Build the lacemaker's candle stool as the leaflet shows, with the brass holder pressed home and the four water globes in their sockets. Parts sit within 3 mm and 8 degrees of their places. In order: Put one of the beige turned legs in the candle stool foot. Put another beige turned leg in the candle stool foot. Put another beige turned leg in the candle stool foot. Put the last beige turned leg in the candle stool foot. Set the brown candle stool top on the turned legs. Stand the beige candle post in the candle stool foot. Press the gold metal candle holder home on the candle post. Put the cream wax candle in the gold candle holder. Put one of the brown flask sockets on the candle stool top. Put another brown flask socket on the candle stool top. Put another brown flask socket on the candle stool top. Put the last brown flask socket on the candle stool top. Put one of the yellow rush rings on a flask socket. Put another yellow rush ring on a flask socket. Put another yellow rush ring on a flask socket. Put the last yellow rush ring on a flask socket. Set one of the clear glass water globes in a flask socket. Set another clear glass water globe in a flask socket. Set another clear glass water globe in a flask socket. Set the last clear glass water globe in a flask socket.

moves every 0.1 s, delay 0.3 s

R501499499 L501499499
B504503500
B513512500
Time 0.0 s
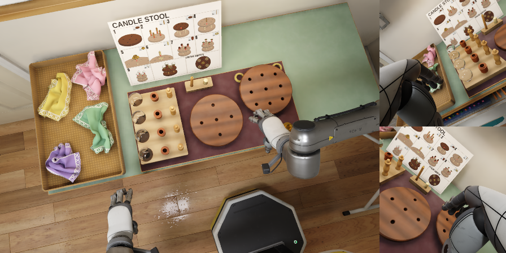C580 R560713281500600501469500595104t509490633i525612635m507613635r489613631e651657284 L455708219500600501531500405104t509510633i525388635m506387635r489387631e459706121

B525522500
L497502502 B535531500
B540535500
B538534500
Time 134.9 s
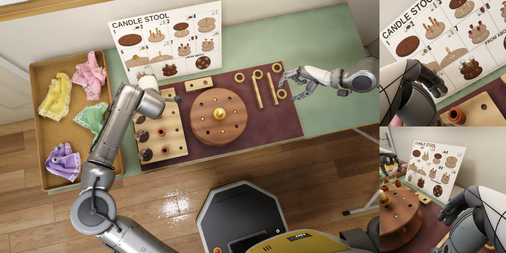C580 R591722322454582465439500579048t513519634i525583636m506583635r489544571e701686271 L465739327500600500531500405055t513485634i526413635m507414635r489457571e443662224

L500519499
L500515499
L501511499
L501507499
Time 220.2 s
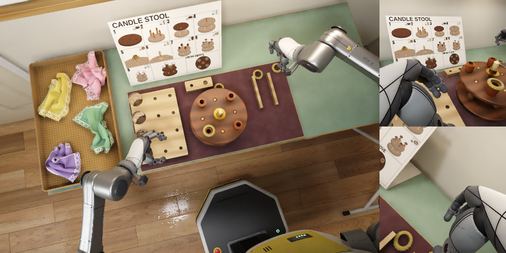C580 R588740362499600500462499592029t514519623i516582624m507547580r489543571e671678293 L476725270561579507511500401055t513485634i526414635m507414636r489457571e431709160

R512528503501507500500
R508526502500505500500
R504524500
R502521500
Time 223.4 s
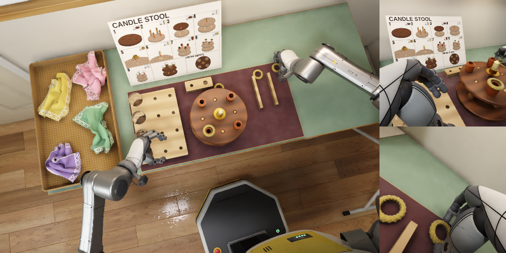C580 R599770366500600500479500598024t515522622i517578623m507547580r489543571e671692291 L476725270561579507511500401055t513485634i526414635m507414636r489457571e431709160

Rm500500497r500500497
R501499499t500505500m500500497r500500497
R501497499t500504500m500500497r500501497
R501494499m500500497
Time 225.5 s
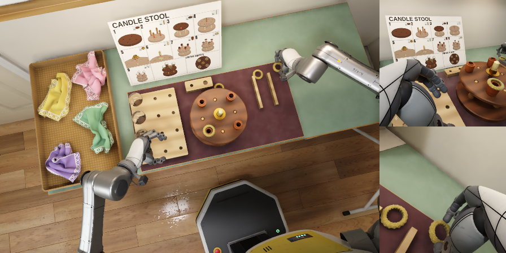C580 R597761362500600500479500598023t515524622i517577623m507548569r489545562e673687290 L476725270561579507511500401055t513485634i526414635m507414636r489457571e431709160

R493493488t500501501i500500502m500499511r500498509
R496496492t500503501i500498502
Rt500504501i500497501
R500499498t501505500i501495500
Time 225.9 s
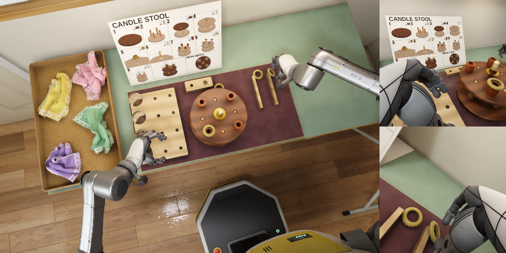C580 R592757354500600501479499598014t516529622i518571622m507548569r489545562e674685291 L476725270561579507511500401055t513485634i526414635m507414636r489457571e431709160

Rt501506500i501494500
Rt501506500i501495500
Rt501505500i500494500
Rt501506500i500494500
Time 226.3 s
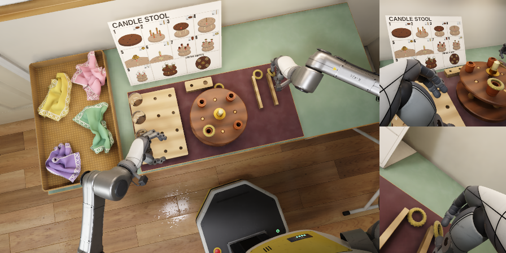C580 R590756352500600500479500598008t517533623i518568624m507547580r489543571e674684291 L476725270561579507511500401055t513485634i526414635m507414636r489457571e431709160

Rt501505500i500494500
Rt501504500
Rt499498503i499502503
Rt496482511i497522512
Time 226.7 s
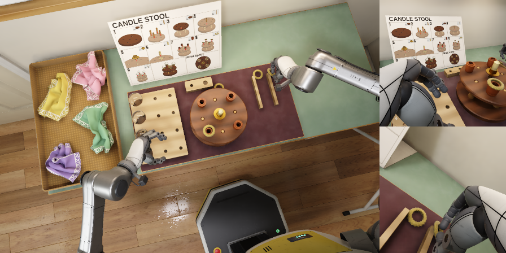C580 R590756352500600500479500598000t518540623i519561624m507547580r489543571e674684291 L476725270561579507511500401055t513485634i526414635m507414636r489457571e431709160

Rt494467513i496539511
Rt492456506i497544504
Rt495469500i500527498
Rt497482497i501513497
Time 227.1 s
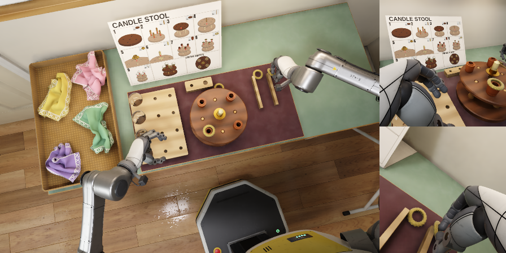C580 R590756352500600500479500598003t517538628i517566631m507547580r489543571e674684291 L476725270561579507511500401055t513485634i526414635m507414636r489457571e431709160

Rt499492498i502504499
Rt499495499
Rt500502500i500501500
R501499500500499501500t501507500i499496500
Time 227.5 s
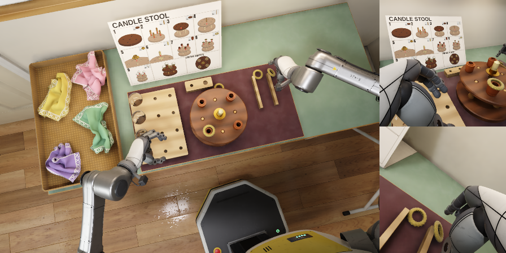C580 R590756352500600500479500598065t509495634i516606636m507547580r489543571e674684291 L476725270561579507511500401055t513485634i526414635m507414636r489457571e431709160

R502499501499498502500t502510500i500492500
R503499503497496503500i500491500
R503499505497494504500t501503499i500491500
R505499508496493505500t501503499i500490500
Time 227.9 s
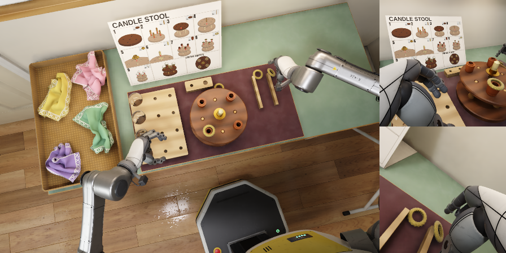C580 R590756352499600500478500598067t509494633i516607636m507547580r489543571e674684291 L476725270561579507511500401055t513485634i526414635m507414636r489457571e431709160

R506499509495492506500t501506500i500490500
R507498512495491507500t502509500i500496500
R506499513495491507500t501506500
R505504513496492507500i500495500m500500499r500500499
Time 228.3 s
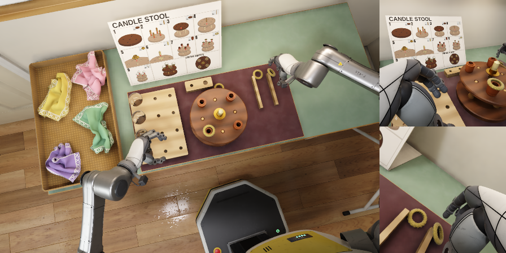C580 R591756354495600495471503596053t511502634i516595636m507547580r489543571e675685290 L476725270561579507511500401055t513485634i526414635m507414636r489457571e431709160

R504510509496493506500t500499500i500499500m500499500r500500501
R501513504497494505500t500502500i500499500r500500501
R499514499498495503500t501503500
R498512497499497502500
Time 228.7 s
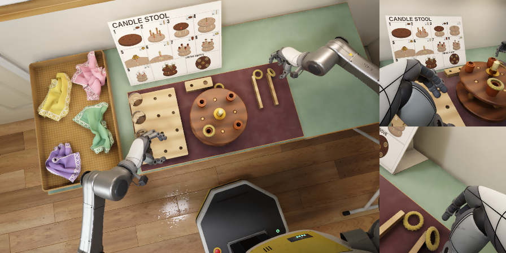C580 R593756359487598486458507591042t512510634i516589636m507547580r489543571e676689289 L476725270561579507511500401055t513485634i526414635m507414636r489457571e431709160

R499511496t500498500m500501500
R499508497t500502500i501495500m500501499r500500499
R499506498t500499500i500499500m500501500
R500504498
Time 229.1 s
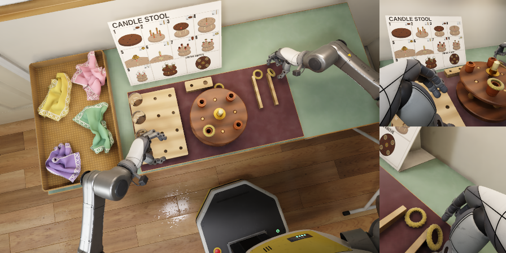C580 R592762360484597481451509587038t512512634i516588636m507546580r489543572e674696288 L476725270561579507511500401055t513485634i526414635m507414636r489457571e431709160

R500502498t500502500i499503500
Rr500500501
Rm500499500
hold
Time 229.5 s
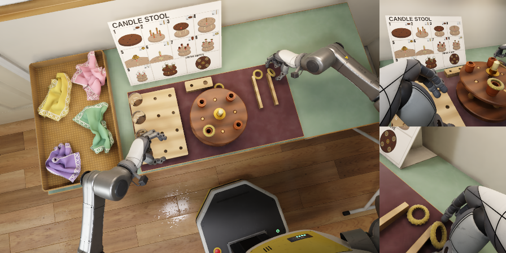C580 R592765360483597481451508587039t512512634i516586636m507548580r489543571e674698288 L476725270561579507511500401055t513485634i526414635m507414636r489457571e431709160

hold
R500500499t500501500i500496500
R499500499t500502500i500495500
Rt500502500i500495500
Rt500502500i500494500
Rt500502500i500494500
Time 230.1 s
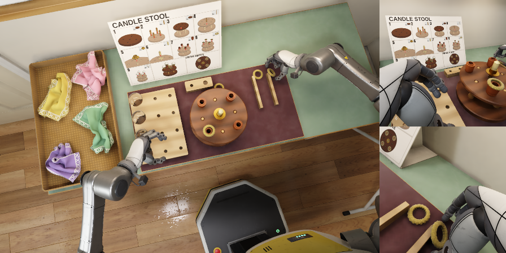C580 R592765359483597481451508587037t513514634i516588636m507547580r489543572e674698288 L476725270561579507511500401055t513485634i526414635m507414636r489457571e431709160

Rt500503500i500494500
Rt500504500i500494500
Rt500504500i500494500
Rt501504500i500494500
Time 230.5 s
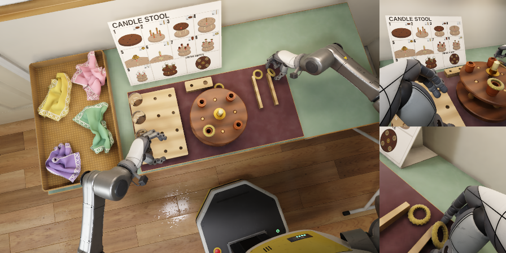C580 R591765359483597481451508587030t513517634i516579636m507547580r489543572e673698288 L476725270561579507511500401055t513485634i526414635m507414636r489457571e431709160

Rt500503500i501496499r500500499
Rt500507499i501492498m500500497r500500497
Rt500508499
Rt501510498i501492498m500500496r500500497
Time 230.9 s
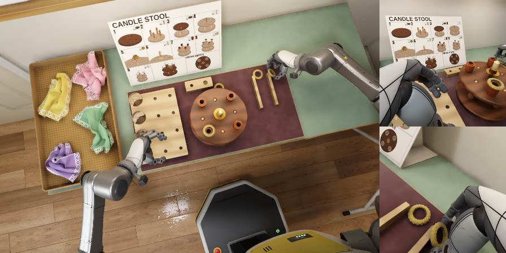C580 R591765359483597481451508587025t513519634i516575636m507547580r489543572e673698288 L476725270561579507511500401055t513485634i526414635m507414636r489457571e431709160

Rt501509499m500500497r500500497
Rt501508499m500500497r500500497
Rt501508499m500500497r500500497
hold
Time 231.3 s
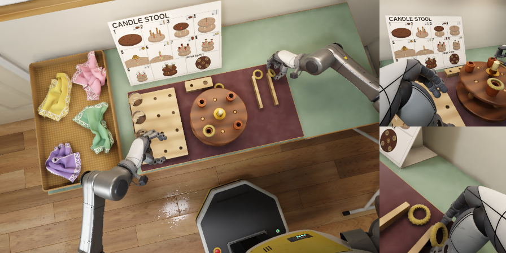C580 R591765359483597481451508587024t514520634i516573636m507547577r489543569e673698288 L476725270561579507511500401055t513485634i526414635m507414636r489457571e431709160

Rt501508499m500500497r500501497
hold
R501498499
R501497499t501508499m500501499r500502499
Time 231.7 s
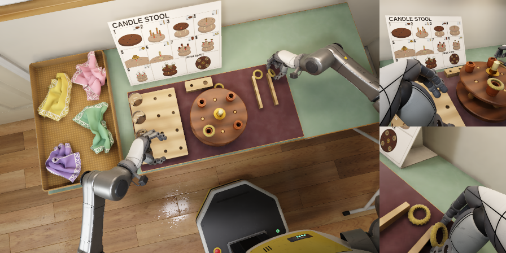C580 R591765359483597481451508587024t514520634i517573635m507547573r489543565e673698288 L476725270561579507511500401055t513485634i526414635m507414636r489457571e431709160

R500495499502500498500
R500493499503500495500
R499491498504500491500
R498490495506500488500
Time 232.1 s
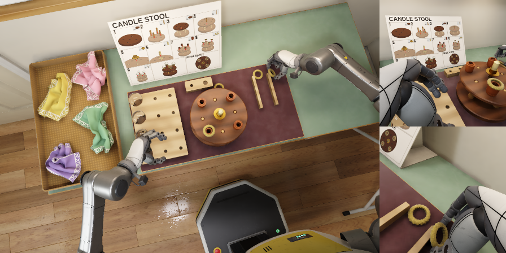C580 R592765359483597481451508587024t514520634i517573635m507547571r489545563e674698288 L476725270561579507511500401055t513485634i526414635m507414636r489457571e431709160

R496492491508500486500
R495494487508500484500
R494497486509500483500
R494498485509500482500
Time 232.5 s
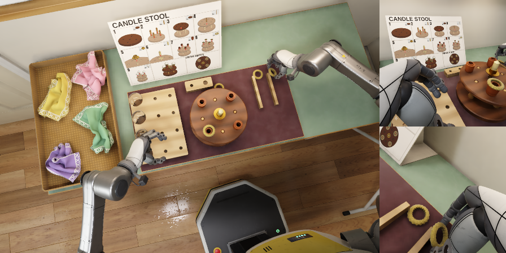C580 R591762359494599488452508587024t514520634i517573635m507548570r489546562e673691290 L476725270561579507511500401055t513485634i526414635m507414636r489457571e431709160

R494499486509500483500
R495499488508500483500
R496500489507500485500
R496500491506500487500
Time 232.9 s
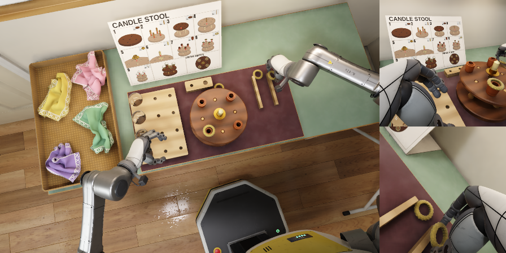C580 R590761354517599501454507589024t514520634i517573635m507548570r489546562e668684293 L476725270561579507511500401055t513485634i526414635m507414636r489457571e431709160

R497500494505500491500
R499500496503500494500
hold
R500499499500500498500
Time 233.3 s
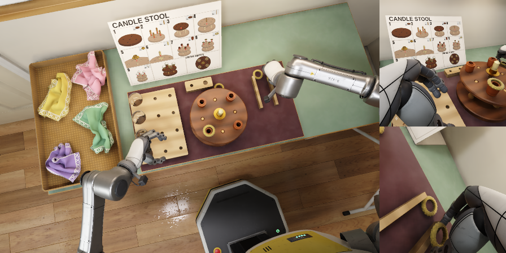C580 R589761351537592511456507589024t514520634i517573635m507548570r489546562e660681296 L476725270561579507511500401055t513485634i526414635m507414636r489457571e431709160

hold
R501499499
hold
hold
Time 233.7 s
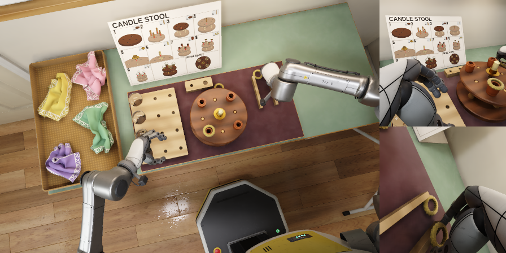C580 R589761350542590514456507590024t514520634i517573635m507548570r489546562e657681297 L476725270561579507511500401055t513485634i526414635m507414636r489457571e431709160

hold
R502500499
hold
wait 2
R501497499
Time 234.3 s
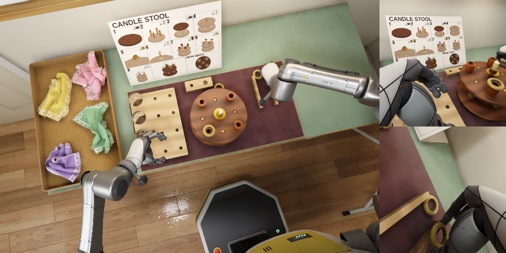C580 R589761350543589514456507590024t514520634i517573635m507548570r489546562e657681297 L476725270561579507511500401055t513485634i526414635m507414636r489457571e431709160

R500495498
R500491498
R500487497
R500482496
R499479495
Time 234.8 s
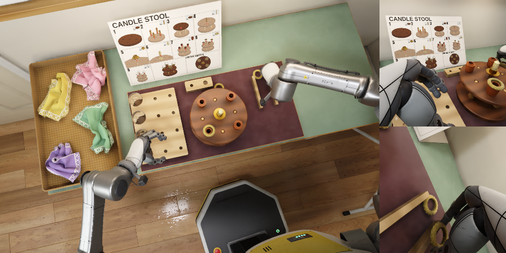C580 R589760350543589514456507590024t514520634i517573635m507548570r489546562e657681297 L476725270561579507511500401055t513485634i526414635m507414636r489457571e431709160

R498474494e502491500
R498470493t502509499i500493499
R498466492500500500500
R496462491
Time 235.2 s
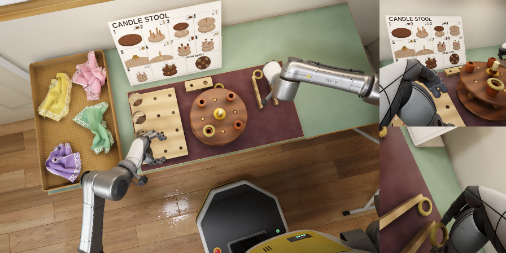C580 R588754348543589514456507590024t514520634i517573635m507548570r489546562e658677297 L476725270561579507511500401055t513485634i526414635m507414636r489457571e431709160

R491461485
R487462479
R481468473
R476475468
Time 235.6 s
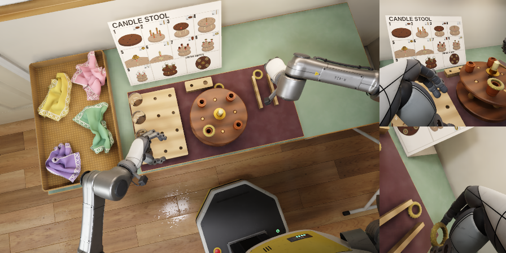C580 R587740345542590514456506590024t514521634i516574636m507548570r489546562e660670297 L476725270561579507511500401055t513485634i526414635m507414636r489457571e431709160

R472484464
R470491462
R470496462
R470497463
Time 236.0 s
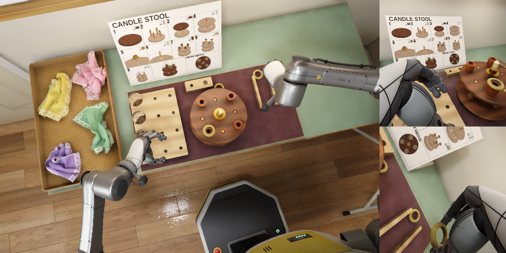C580 R579727335542590515456506590024t514521634i516574636m507548570r489546562e655663298 L476725270561579507511500401055t513485634i526414635m507414636r489457571e431709160

R470498463
R471498464e463505503
R473499466e462502501
R475499468e464489499
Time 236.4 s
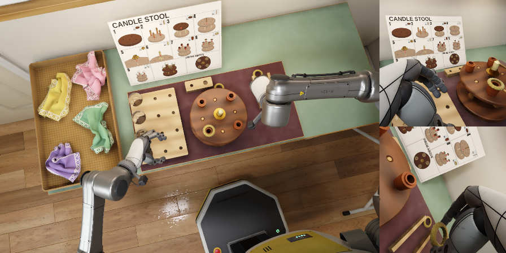C580 R566724319542589514456506590024t514521634i516574636m507548570r489546562e642662300 L476725270561579507511500401055t513485634i526414635m507414636r489457571e431709160

R478499471e465477496
R481499474
R484502479e475493496
R488505484e479494496
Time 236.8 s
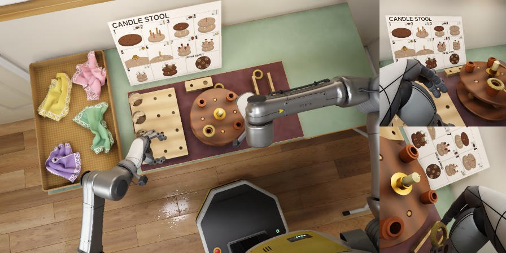C580 R555724305543589514456506590024t514521634i516574636m507548570r489546562e626660300 L476725270561579507511500401055t513485634i526414635m507414636r489457571e431709160

R493508490t501508499i502491498e484495496
R496510493
R499508496e494501499
R500505498
